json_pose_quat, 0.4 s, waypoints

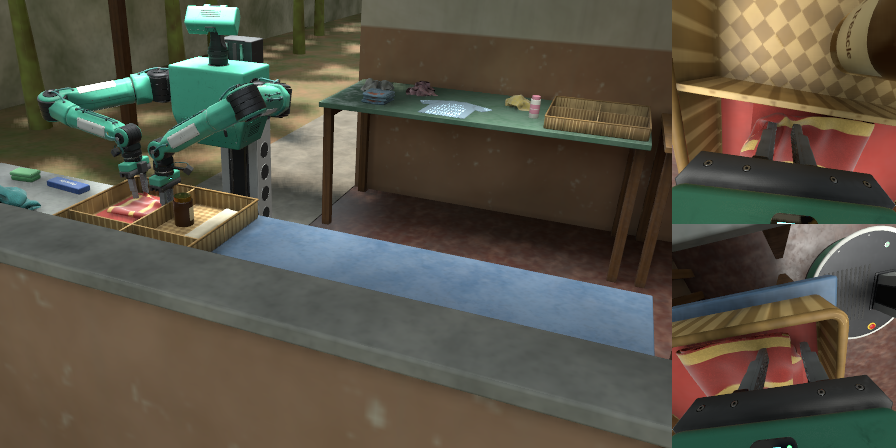R 428 -113 34, 0 14 -99, -100 2 0, 44. L 465 28 21, 0 0 -100, 100 -2 0, 21. Base. Camera 2147 1338 903, -84 -34 -41, -39 92 2
{"right": {"position": [0.428, -0.113, 0.034], "rotation": [0.047, -0.700, 0.711, 0.049], "gripper": 0.044}, "left": {"position": [0.465, 0.028, 0.021], "rotation": [0.003, -0.713, -0.701, 0.000], "gripper": 0.021}, "base": [0.000, 0.000, 0.000]}

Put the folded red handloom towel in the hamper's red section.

{"right": {"position": [0.427, -0.113, 0.034]}, "left": {"position": [0.458, 0.028, 0.020], "gripper": 0.034}}
